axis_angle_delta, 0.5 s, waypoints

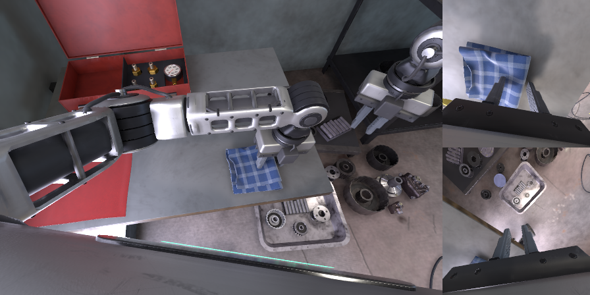R 445 -279 88, -1 0 -100, -39 -92 0, 24. L 357 -79 15, -3 8 -100, 27 -96 -8, 45. Base. Head 8 60. Camera 105 10 496, 50 7 -87, 14 -99 0

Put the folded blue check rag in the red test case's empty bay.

right position: 0.0 0.0 -0.1; rotation: 0.37 0.91 0.17 0.1
left position: 0.0 0.0 -0.3; rotation: 0.91 -0.42 -0.01 0.3; gripper: 0.5
base: 0.0 0.0 0.0
